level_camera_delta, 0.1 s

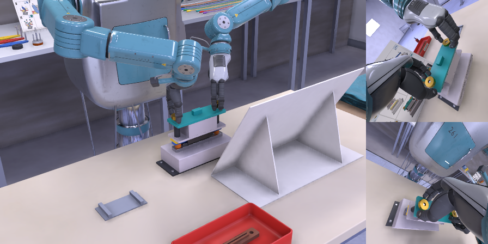R -36 551 1166, 1 100 0, -21 0 98, 39, tips 15 20 124, 24 74 126, 7 73 125. L 80 552 1245, 0 100 1, -2 -1 100, 39, tips 15 -20 124, 24 -74 125, 6 -74 125. Base. Camera 713, -1 44 90, 100 3 0

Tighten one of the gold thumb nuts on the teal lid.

R499500499499445500501t500499500i500500500m500500500 L500499499500444499501t500500500m500500500 B500500500
